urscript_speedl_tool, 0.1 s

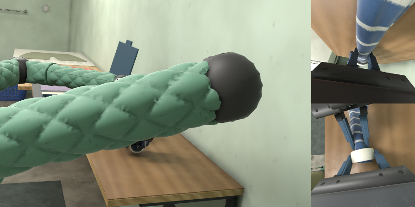R -18 433 1146, -26 82 51, 89 0 45, 63. L -37 430 1180, 27 76 -59, 91 0 42, 27. Camera 476, 3 24 97, 99 -11 0

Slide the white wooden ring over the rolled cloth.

speedl(in_tool([-0.002, -0.005, 0.012, 0.07, 0.19, -0.06]), a=5) # right
rq_move(120) # right
speedl(in_tool([0.000, 0.000, 0.000, 0.00, 0.00, 0.00]), a=5) # left
rq_move(196) # left
